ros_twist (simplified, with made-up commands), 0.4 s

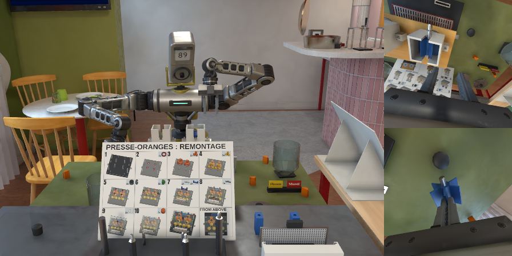R 442 -307 100, 6 -32 -94, 75 -61 26, 3. L 360 153 326, 26 1 -96, 0 100 1, 42. Base. Camera 1909 116 762, -95 -3 -31, -3 100 -2

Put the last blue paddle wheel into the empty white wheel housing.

right_twist: {linear: {x: 0.001, y: 0.001, z: 0.054}, angular: {x: 0.00, y: 0.00, z: 0.00}}
right_gripper: {position: 0.000}
left_twist: {linear: {x: 0.001, y: 0.000, z: 0.053}, angular: {x: 0.00, y: 0.00, z: 0.00}}
left_gripper: {position: 0.042}
cmd_vel: {linear: {x: 0.000, y: 0.000}, angular: {z: 0.000}}
